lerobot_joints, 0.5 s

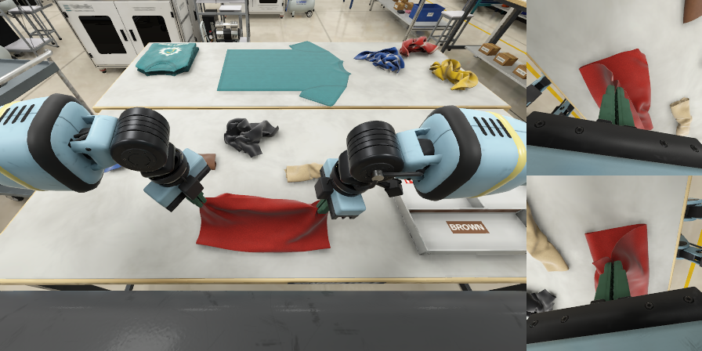R joints 107 44 -95 126 -102 78 169, 400 -140 932, 10 11 -99, -99 -6 -11, 2. L joints 109 46 -94 125 81 -78 -46, 409 148 949, 11 -13 -99, 80 -58 16, 2. Torso joints 451. Base. Head 0 52. Camera 162 0 1359, 62 0 -79, 0 -100 0
{"right_j1.pos": 107.2, "right_j2.pos": 44.2, "right_j3.pos": -95.4, "right_j4.pos": 126.0, "right_j5.pos": -102.2, "right_j6.pos": 77.9, "right_j7.pos": 169.0, "right_grip.pos": 2, "left_j1.pos": 109.1, "left_j2.pos": 46.1, "left_j3.pos": -94.2, "left_j4.pos": 125.2, "left_j5.pos": 80.9, "left_j6.pos": -77.6, "left_j7.pos": -46.0, "left_grip.pos": 2, "t1.pos": 451.4, "forward.pos": 0.0, "left.pos": 0.0, "turn_left.pos": 0.0, "pan.pos": 0.0, "tilt.pos": 52.0}

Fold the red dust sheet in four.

{"right_j1.pos": 102.6, "right_j2.pos": 41.9, "right_j3.pos": -97.9, "right_j4.pos": 119.4, "right_j5.pos": -114.1, "right_j6.pos": 74.6, "right_j7.pos": 170.9, "right_grip.pos": 0, "left_j1.pos": 103.3, "left_j2.pos": 42.3, "left_j3.pos": -97.9, "left_j4.pos": 116.7, "left_j5.pos": 67.7, "left_j6.pos": -71.6, "left_j7.pos": -52.1, "left_grip.pos": 0, "t1.pos": 451.5, "forward.pos": 0.0, "left.pos": 0.0, "turn_left.pos": 0.0, "pan.pos": -0.1, "tilt.pos": 52.0}
